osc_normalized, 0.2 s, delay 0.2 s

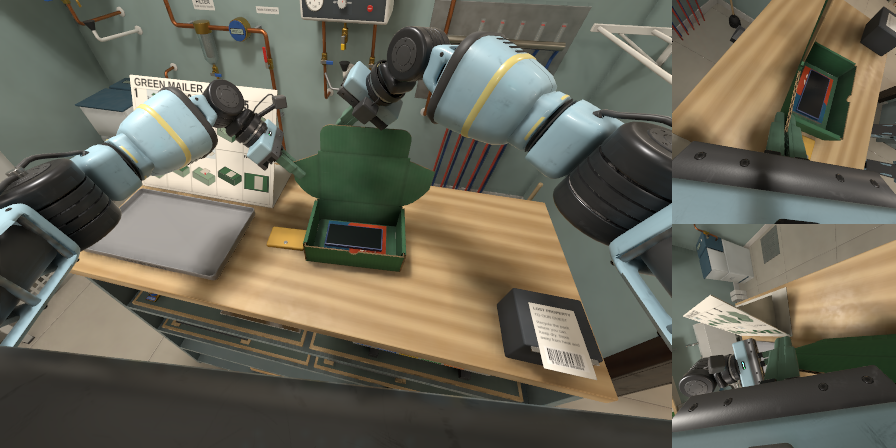R 668 49 1116, 35 57 -75, -2 -79 -61, 0. L 630 144 1011, 3 -66 -75, -99 -15 9, 3. Base. Head 6 49. Camera 124 8 1414, 66 7 -75, 10 -100 0

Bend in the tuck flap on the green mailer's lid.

[-0.082, 0.000, 0.014, 0.000, 0.000, 0.000, 1.00, 0.000, 0.000, 0.000, 0.000, 0.000, 0.000, 0.99, 0.000, 0.000, 0.000, 0.000, 0.000]
